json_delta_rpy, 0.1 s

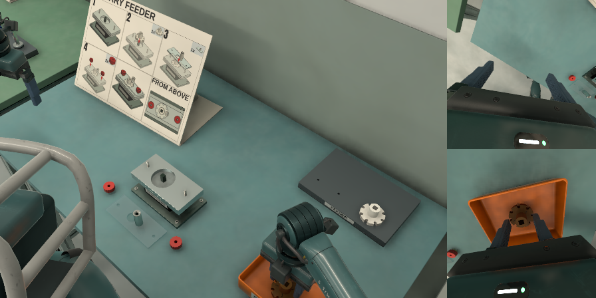R 305 -330 41, 0 0 -100, -37 -93 0, 47. L 473 396 179, 0 0 -100, 0 -100 0, 110. Base. Camera -116 -350 874, 63 23 -74, 35 -94 0

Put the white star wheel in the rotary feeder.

{"right": {"position": {"x": 1.0, "y": 0.0, "z": 15.6}, "grip": 0.40}}
